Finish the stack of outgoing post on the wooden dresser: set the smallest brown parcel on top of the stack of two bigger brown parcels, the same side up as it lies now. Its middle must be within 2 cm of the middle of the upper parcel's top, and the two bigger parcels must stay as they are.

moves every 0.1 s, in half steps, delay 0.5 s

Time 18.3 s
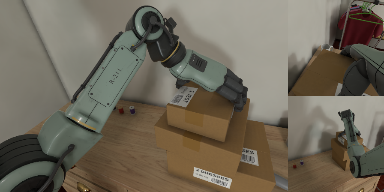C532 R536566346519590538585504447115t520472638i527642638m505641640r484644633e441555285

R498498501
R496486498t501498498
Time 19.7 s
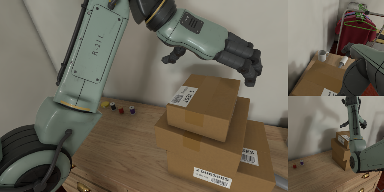C532 R529542338520590539585504447115t519457626i528655626m505656626r484656622e444552287

hold
hold
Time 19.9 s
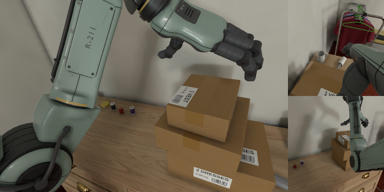C532 R527538336520590539585504447115t519457626i528655626m505656626r484656622e445551288

hold
hold
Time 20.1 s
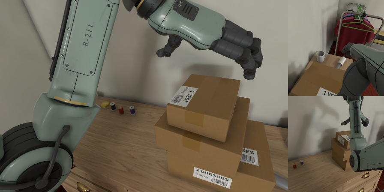C532 R526537335520590539585505447115t519457626i528655626m505656626r484656622e445551288

hold
hold
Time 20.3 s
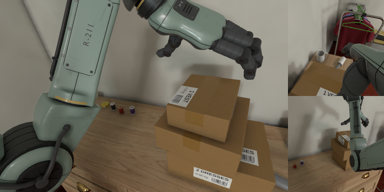C532 R526537335519590539585505447115t519457626i528655626m505656626r484656622e445551288

hold
hold
